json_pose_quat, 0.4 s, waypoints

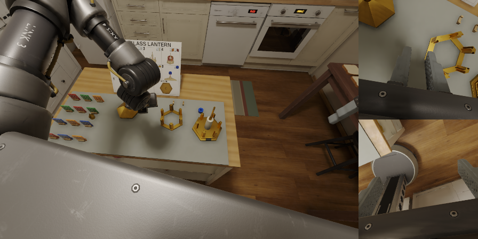R 404 -377 398, 0 0 -100, 0 -100 0, 110. L 448 255 198, 44 17 -88, 37 -93 1, 22. Base. Head 15 59. Camera 116 17 716, 49 13 -86, 26 -97 0
{"right": {"position": [0.404, -0.377, 0.398], "rotation": [0.000, 1.000, 0.000, 0.000], "gripper": 0.110}, "left": {"position": [0.448, 0.255, 0.198], "rotation": [0.042, -0.952, -0.184, -0.240], "gripper": 0.022}, "base": [0.000, 0.000, 0.000], "head": [0.260, 1.033]}

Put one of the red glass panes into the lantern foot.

{"left": {"position": [0.440, 0.386, 0.194], "rotation": [0.097, -0.888, -0.391, -0.223]}, "head": [0.258, 1.033]}
